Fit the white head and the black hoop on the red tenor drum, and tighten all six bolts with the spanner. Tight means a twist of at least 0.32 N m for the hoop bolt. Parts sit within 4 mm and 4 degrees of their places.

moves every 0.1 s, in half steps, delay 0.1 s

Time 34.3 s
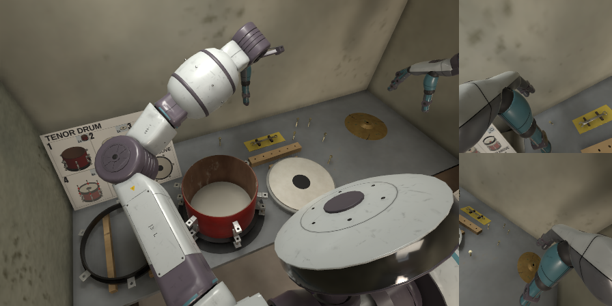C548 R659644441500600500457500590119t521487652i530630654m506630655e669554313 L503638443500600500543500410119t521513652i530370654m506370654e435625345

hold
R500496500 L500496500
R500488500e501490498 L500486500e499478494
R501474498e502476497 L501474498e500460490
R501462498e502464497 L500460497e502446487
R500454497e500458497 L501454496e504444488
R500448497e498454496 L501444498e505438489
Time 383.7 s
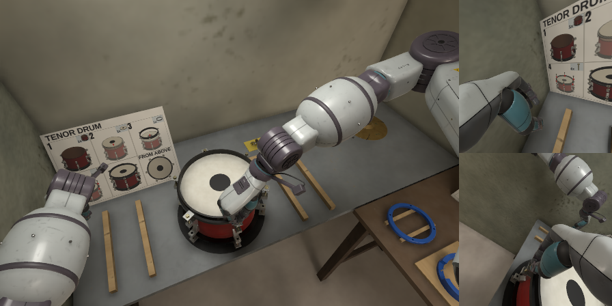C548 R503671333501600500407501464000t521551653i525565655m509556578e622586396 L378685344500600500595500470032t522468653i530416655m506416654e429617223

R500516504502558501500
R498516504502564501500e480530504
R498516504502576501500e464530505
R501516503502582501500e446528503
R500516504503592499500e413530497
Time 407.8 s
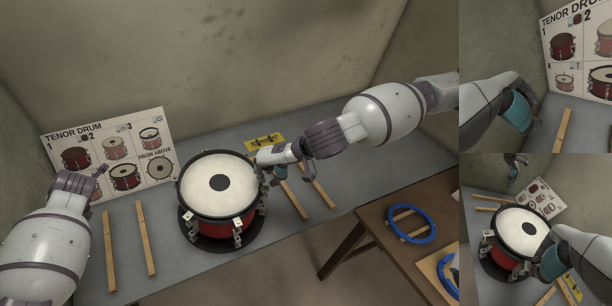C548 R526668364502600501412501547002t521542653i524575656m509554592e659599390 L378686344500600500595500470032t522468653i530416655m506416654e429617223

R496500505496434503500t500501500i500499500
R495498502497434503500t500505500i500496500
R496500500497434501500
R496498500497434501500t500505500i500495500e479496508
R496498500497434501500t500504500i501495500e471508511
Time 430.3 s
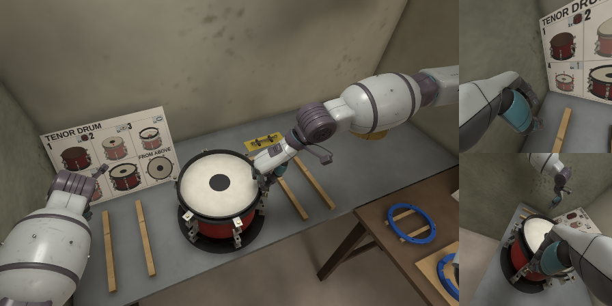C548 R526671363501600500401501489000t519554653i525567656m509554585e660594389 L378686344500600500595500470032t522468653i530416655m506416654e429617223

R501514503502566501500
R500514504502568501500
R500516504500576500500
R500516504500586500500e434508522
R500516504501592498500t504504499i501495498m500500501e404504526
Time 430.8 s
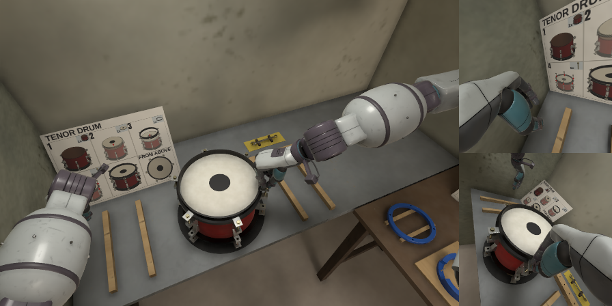C548 R526671363500600499412500547000t518553653i525566655m509554585e657597391 L378686344500600500595500470032t522468653i530416655m506416654e429617223

R499516502502600496500t503506499i501493498e378506529
R499516502502608496500e356508526
R502516501502616496500e346512519
R502512501502610496500e359514509
R500500500503568495500e408492504
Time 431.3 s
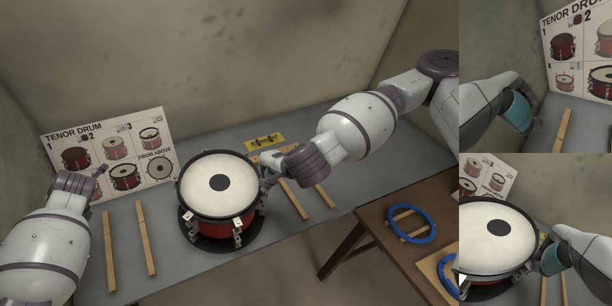C548 R526671363498600498484501599000t518553653i525567656m509554586e629597396 L378686344500600500595500470032t522468653i530416655m506416654e429617223

R499490502503514495500e465466499
R501484503502454496500e538462498
R504484502501410498500t503501499i500496499m500500501e605474493
R506490501500392500500t503498499i500499499m500500502e635490485
R504494502501390503500t503493500i499507501m500500505e647502478
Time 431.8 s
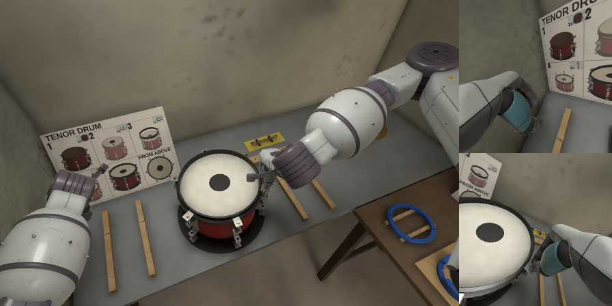C548 R526669364501600499482501598000t518552653i525567656m509554586e627592396 L378686344500600500595500470032t522468653i530416655m506416654e429618223

R501500503498398504500t503490500i499511501m500500506
R497494505498408504500i498512501
R498500504497414503500i498512501e587508474
R497498503498422504500t500498500
R497496503498430504500i500504498e544492485
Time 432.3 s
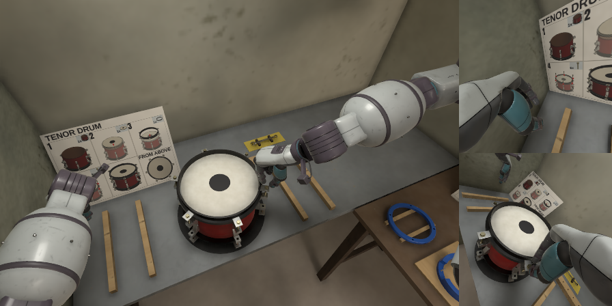C548 R526668364502600501412502548001t522541653i524573656m509554592e656593391 L378686344500600500595500470032t522468653i530416655m506416654e429617223

R495498502497434503500e524484491
R495500502497436503500t500502500i501496499
R495500502497438501500t500505500i500497500
R495498502497438501500i500498501
R495498502497438501500t500505500i500497500
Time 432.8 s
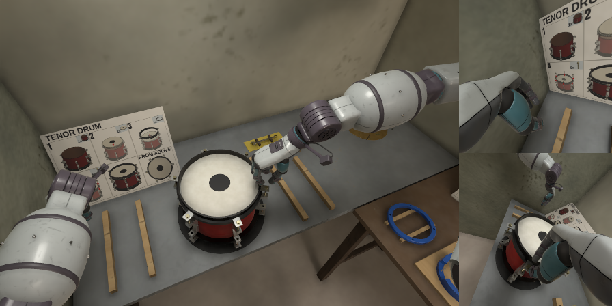C548 R526668364501600501400501495002t522542653i524574655m509554593e661591389 L378686344500600500595500470032t522468653i530416655m506416654e429618223

R496498500497436501500t500504500i501496500e471518511
R496498498498430499500t500504500i501495500
R495500497498426499500t500504500i501496500
R493502497498422499500t499504500i500496500
R494498495499410497500t500501499i500498499e410510522
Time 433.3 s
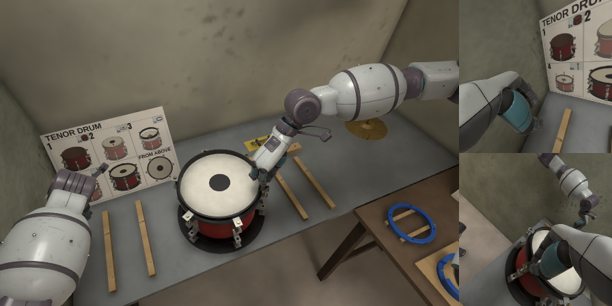C548 R525667364500600501424500435000t522549653i525568655m509554593e653594392 L378686344500600500595500470032t522468653i530416655m506416654e429617223

R493496492499394497500t500506498i501493498m500500498e388504523
R493496490499384497500t501511496i502489496m500499496e372502520
R495496487499380497500t501513496i502488496e366498513
R498498486500380496500m500500496e371492506
R500496487502384496500m500500496e379478499
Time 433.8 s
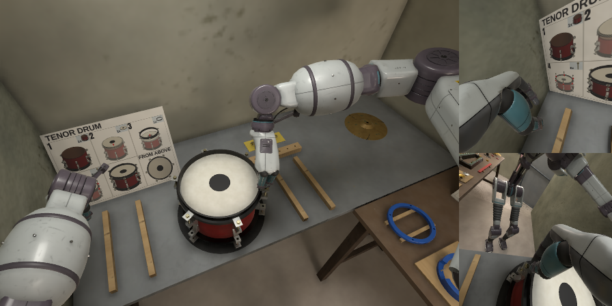C548 R524667363499600500508500400000t521551653i525566655m509553589e627596396 L378686344500600500595500470032t522468653i530416655m506416654e429617223

R502498490502416496500m500500496e416480496
R500496496502460496500i502488496m500500496
Rm500500496
R502500501m500500496
Rm500500496
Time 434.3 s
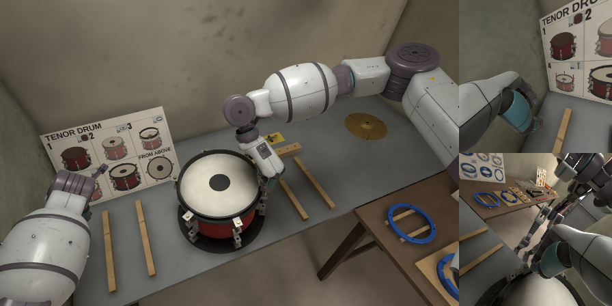C548 R524667361499600500562500422000t521551653i525566655m509554583e610593396 L378686344500600500595500470032t522468653i530416655m506416654e429617223

Rm500501497
R500502500
R510516507m500502499
R519528511
R515532509500506500500
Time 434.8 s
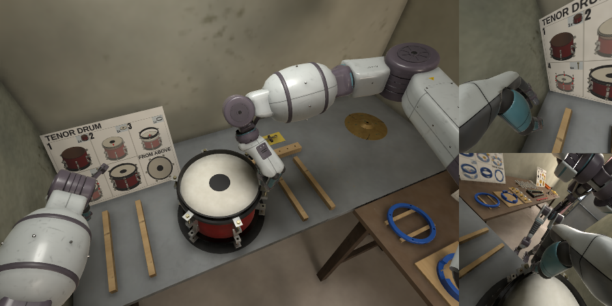C548 R525668361500600500562500422000t521551653i525566655m509555579e611593396 L378686344500600500595500470032t522468653i530416655m506416654e429617223

R505528504500522500500
R497518501500560500500e547508502
R497518501500598500500e588508501
R498518504497618501500t501506499i501493498m500500501e612508497
R500516504497620501500t501504499i501494498m500499503e621508490
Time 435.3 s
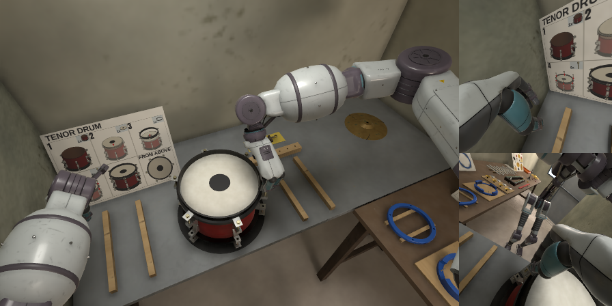C548 R526671362500600502527502404000t521552652i525566655m509556579e621595397 L378686344500600500595500470032t522468653i530416655m506416654e429618223

R500516504497616501500m500499504e619506485
R500518504498610504500m500499504e613502480
R501516503498596504500m500500503e598498479
R501516503498582504500m500500502e577496481
R501516503498574504500e557496482
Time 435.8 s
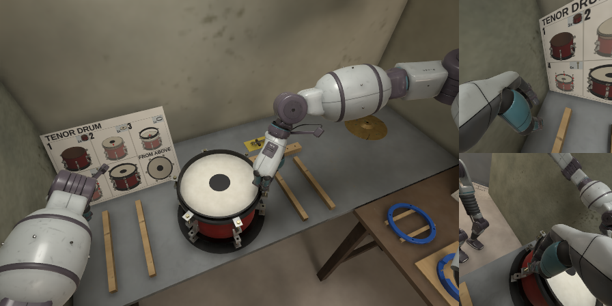C548 R526671363502600501434502425000t520553652i525568655m509555583e648594393 L378686344500600500595500470032t522468653i530416655m506416654e429617223

R501516503498570504500m500500501e547494484
R501516503498566504500
R502516501499562502500
R502516501499562502500
R501516503499562502500
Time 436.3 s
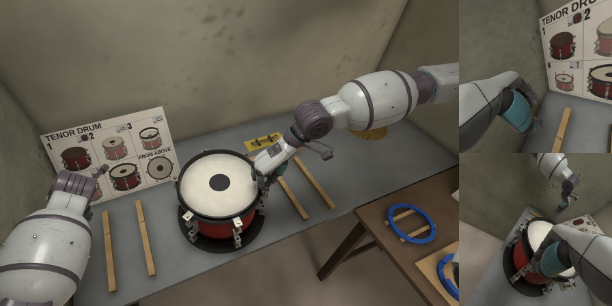C548 R526671363501600500404501472000t520553652i525568655m509555585e659592390 L378686344500600500595500470032t522468653i530416655m506416654e429618223

R501516503500564500500
R501516503500566500500
R500516504500568500500
R500516504500576500500t503504499
R498516504501584498500t502506499i500493498
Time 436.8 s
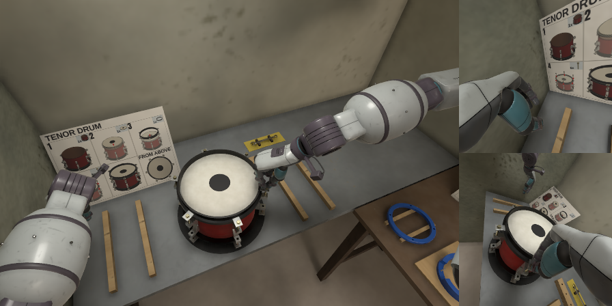C548 R526671363500600499406500533000t520552653i525566655m509555585e659595390 L378686344500600500595500470032t522468653i530416655m506416654e429618223

R498516504501592498500t503508498i501493498m500500499e404500526
R498516504501600498500i501492497m500500498e377496527
R501516503502608496500i501492498m500500497e358504525
R502516501502614496500t503506498i501494498m500500499e346512519
R502514501503612495500m500500501e354516511
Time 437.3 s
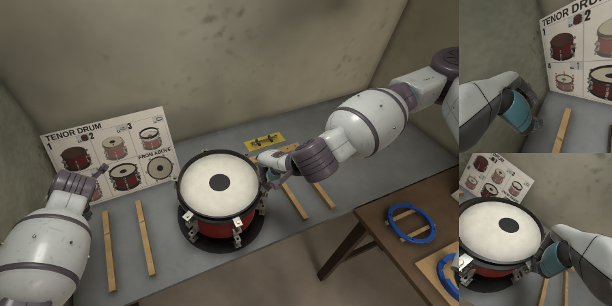C548 R526671363498600498462501593000t519552653i525566655m509555583e636595395 L378686344500600500595500470032t522468653i530416655m506416654e429617223

R500502500503572495500e402494503
R500490500503524495500t502501500i499500500m500500503e453462496
R502486501503476497500t502502500m500499505e509446495
R503486499503444499500m500499506e553462496
R504490500501426498500t502502500i500502501e586486496
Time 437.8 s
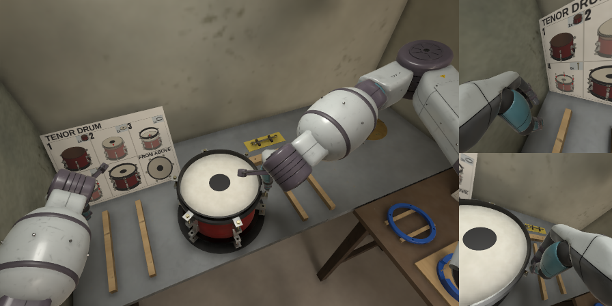C548 R526670364499600500506500600000t520548654i525564655m509555586e619590396 L378686344500600500595500470032t522468653i530416655m506416654e429617223

R503494503500420500500t501497500i499506501m500500503e602498490
R500498504499418502500t501493500i498512501m500501503
R501494503499418502500t501492499i499509499
R501498503499418502500e609510478
R498496504498418504500t501503500i501495499
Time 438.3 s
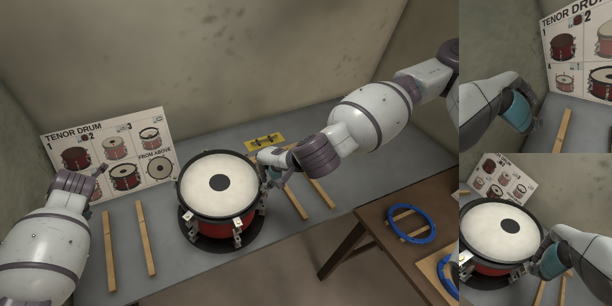C548 R526668364501600501441500581000t521544654i524574656m509554592e643589394 L378686344500600500595500470032t522468653i530416655m506416654e429618223

R498496504497420503500i500495500
R498500504497422503500e567502480
R496498505497426503500t500505500i501495500
R496496505497432503500t500505500i501495500
R497496503497438503500t500505500i501495500
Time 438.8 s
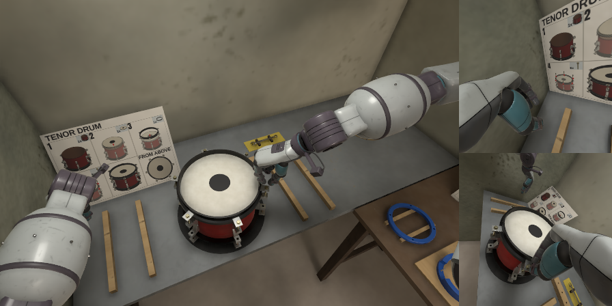C548 R526668365501600501403501523000t522547654i524570655m509555593e660589389 L378686344500600500595500470032t522468653i530416655m506416654e429617223

R495496502497438501500t500504499i500496499
R495498502497438501500t500508497i501491497m500500497
R493498501497436501500t501510497i502489497m500499496e478518510
R494498499497432501500t501514496i502487496
R495498497498428499500t501513496m500500496
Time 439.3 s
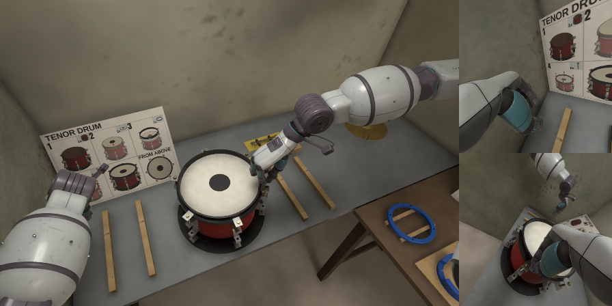C548 R525668365501600500404501472000t521550653i525566655m509555591e659590390 L378686344500600500595500470032t522468653i530416655m506416654e429617223

R493496497498424499500t500503499i500498499m500500496
R491498496498420499500t500502499i500501500m500500498e429508520
R492498494498418499500m500500502e423508519
R492496494498418499500m500500505e415506518
R494500493499418497500m500500505e409502515
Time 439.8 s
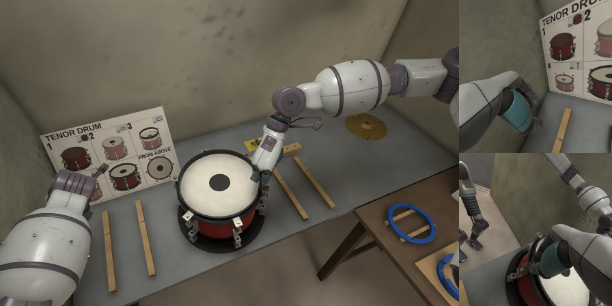C548 R524667364500600501448500414000t521548654i525564655m509554586e644594394 L378686344500600500595500470032t522468653i530416655m506416654e429617223

R494498493499428497500m500500504e418498510
R496496494499458497500
hold
R503500499501498498500
Rm500500501
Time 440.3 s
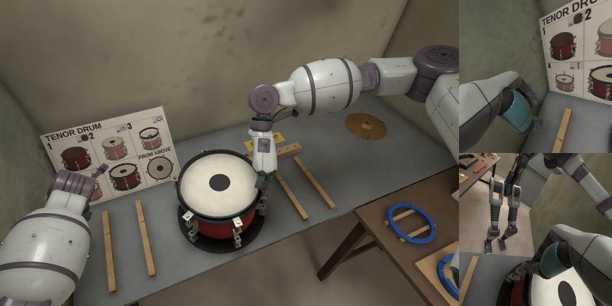C548 R523667363500600500494500400000t521547654i525564655m509554592e629594396 L378686344500600500595500470032t522468653i530416655m506416654e429617223

hold
R504508500
R516522499
R521530499500504500500
R513530500500510500500
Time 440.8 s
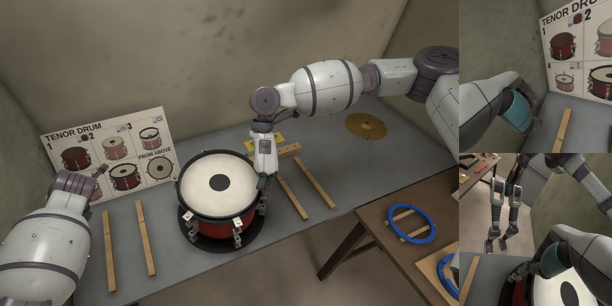C548 R524669363501600500494500400000t521547654i525564655m509554593e630595396 L378686344500600500595500470032t522468653i530416655m506416654e429617223

R504520502500538500500e537504495
R499516502500578500500t502516496i502490497m500500497e576498489
R501514503499598502500t502513497i501494498m500499496e599494482
R503514503499596502500
R501516503499588502500t502504499i499503501m500500497
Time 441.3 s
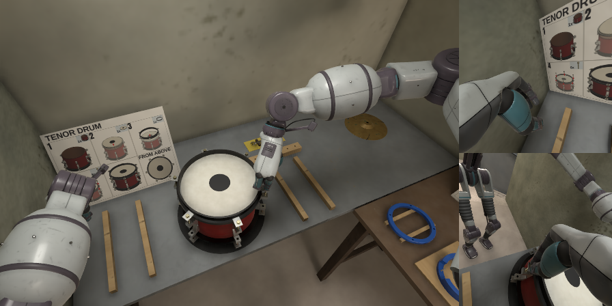C548 R526671362501600501457501410000t520547654i526562654m509554592e644595394 L378686344500600500595500470032t522468653i530416655m506416654e429618223

R501516503499578502500m500501500
R501514503501568503500m500501502e549492485
R501516503501564503500t502512497i501493498m500500501e535490487
R501516503499562502500t502505499i499500500m500500499e531500490
R501516503499562502500t502504499m500500499e521518492
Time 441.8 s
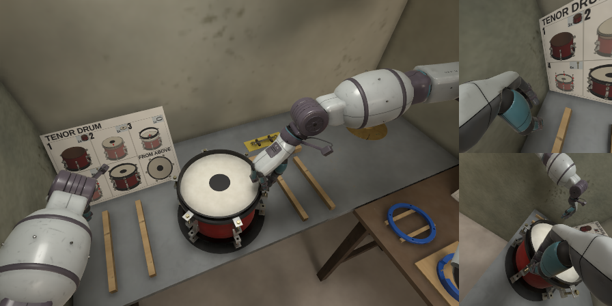C548 R526671363501600500406501465000t520548654i525564655m509554590e658592390 L378687344500600500595500470032t522468653i530416655m506416654e429618223

R500516500500562500500i500501500m500500501e517540497
R499516502502562501500e507548499
R501516503502568501500m500500503e497556501
R501514503502576501500e481552507
R501514503500584500500t502505499m500500499
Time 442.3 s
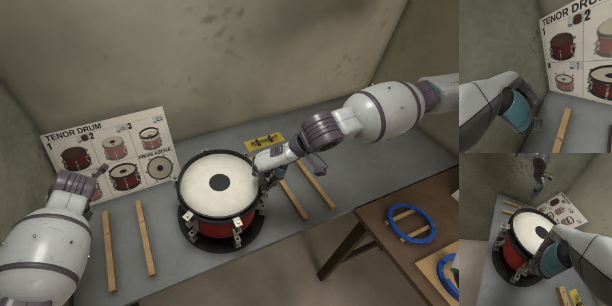C548 R526671363500600499402500521000t519547654i525563654m509554591e661600389 L378686344500600500595500470032t522468653i530416655m506416654e429617223

R502516501501590498500
R500514500503598499500e403522528
R500508500503582499500m500500501e403512523
R499496502504546497500t504513497i501495498m500500499
R505484504t503514497m500500497
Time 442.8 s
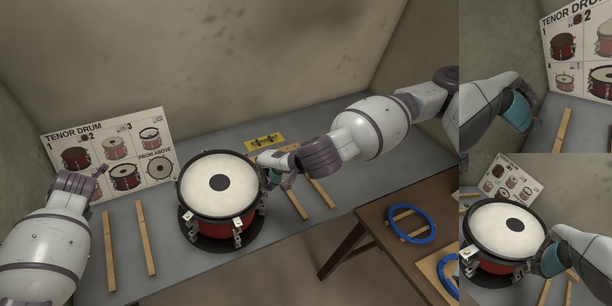C548 R526671363498600499445500584000t519546654i526562654m509554590e645606394 L378686344500600500595500470032t522468653i530416655m506416654e429617223

R515474509
R520474509t502504499i499503501m500500499
R514486504m500500503
Rm500500504
Rm500500504
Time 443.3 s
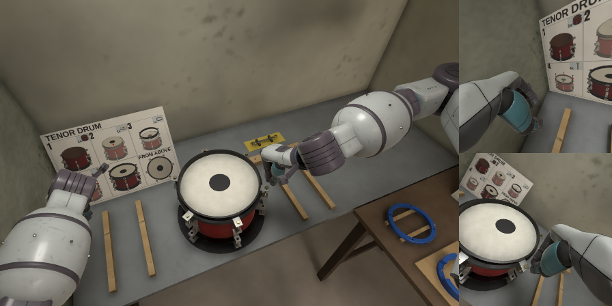C548 R529666365500600500451500587000t520549654i525565655m509554588e646605394 L378686344500600500595500470032t522468653i530416655m506416654e429617223

hold
Ri500498500
R502500501t501504499
R504500502t502507498i501494499
Rt502511496i501491497m500500497
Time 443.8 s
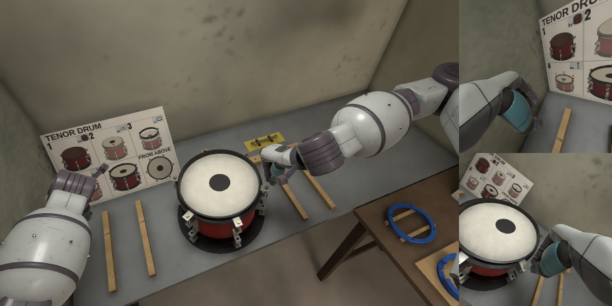C548 R529667365500600500451500587000t520549654i525566655m509554592e645605394 L378686344500600500595500470032t522468653i530416655m506416654e429617223

Rt502510497i501491497m500499496
Rt502502499i500501500m500500496
Ri500502501m500501500
Rm500501502
R496504498m500500503
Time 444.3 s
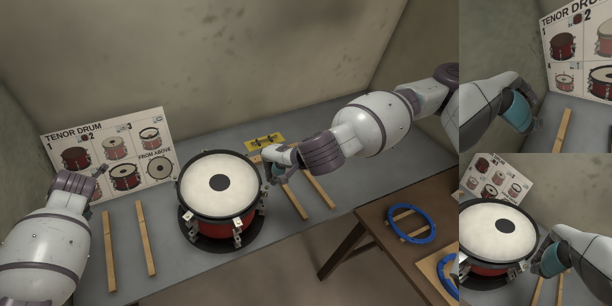C548 R529667365500600500451500587000t520548654i525563655m509554588e646605394 L378686344500600500595500470032t522468653i530416655m506416654e429617223

R487518494t502511497i501491497m500500501
R481530489500502500500t503514496i502488496m500500496
R486532491500506500500m500500496
R495526497500520500500t503511497i502490497m500500496
R502516501500548500500t503509497i501491497m500500496e439508509
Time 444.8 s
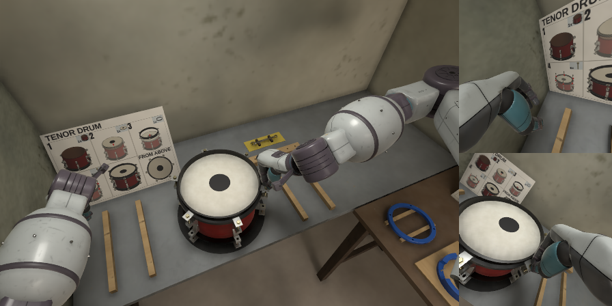C548 R526671364500600500452500588000t520551653i526565655m509554587e641607395 L378686344500600500595500470032t522468653i530416655m506416654e429618223

R502516501500572500500t503511497i501489496m500500496e409516511
R500516500499584497500t502501500i499499500m500500499e395508508
R500512500499576497500i499501500m500500504e403476505
R501500498502544496500m500500506e434448505
R505484498502516496500m500500506e471442502
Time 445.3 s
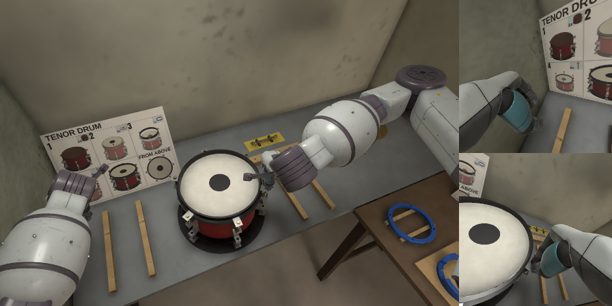C548 R526671364498600499508501600000t517550653i525564655m509554585e622606397 L378686344500600500595500470032t522468653i530416655m506416654e429617223

R514468498m500500502e500440500
R521458499m500500502e514440498
R517474497m500500502e512466499
Re504488500
hold
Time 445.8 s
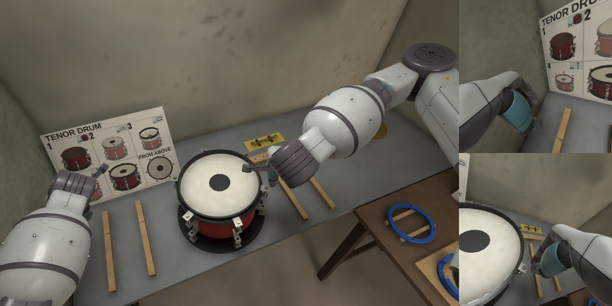C548 R530665363499600500515500599000t519549654i525564655m509554591e621593397 L378686344500600500595500470032t522468653i530416655m506416654e429618223

Rm500500501
hold
hold
hold
hold
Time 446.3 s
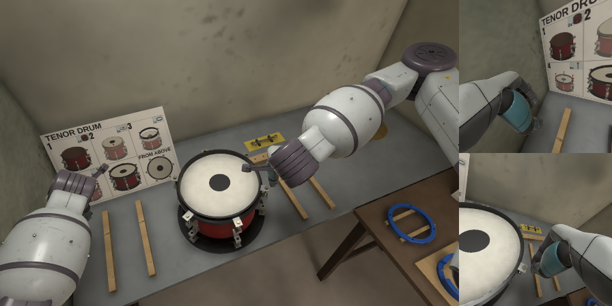C548 R530665363500600500515500599000t519549654i525564655m509554592e620593396 L378686344500600500595500470032t522468653i530416655m506416654e429617223

hold
hold
hold
R497482505500484500500e517472497
R496464509500468500500e538446494
R491452514500450500500e563452492
